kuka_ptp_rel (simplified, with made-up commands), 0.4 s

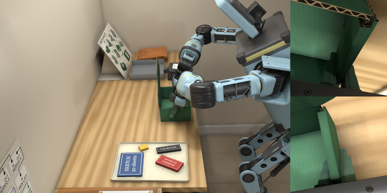R joints 119 22 -103 102 -117 70 -103, 549 -46 21, 39 8 -92, 18 -98 -1, 9. L joints 127 41 -111 120 -117 75 -85, 509 181 42, 39 7 -92, -18 98 0, 9. Torso joints 366. Base. Camera 267 1580 970, 23 -84 -50, -97 -22 -7

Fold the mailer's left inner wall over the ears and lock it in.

R: PTP_REL {A1 -0.03, A2 0.01, A3 0.00, A4 -0.08, A5 0.03, A6 -0.06, A7 -0.08}
R: GRIP(0.0)
L: PTP_REL {A1 -0.70, A2 -0.31, A3 -0.34, A4 -0.55, A5 -0.66, A6 -0.33, A7 -0.14}
L: GRIP(8.3)
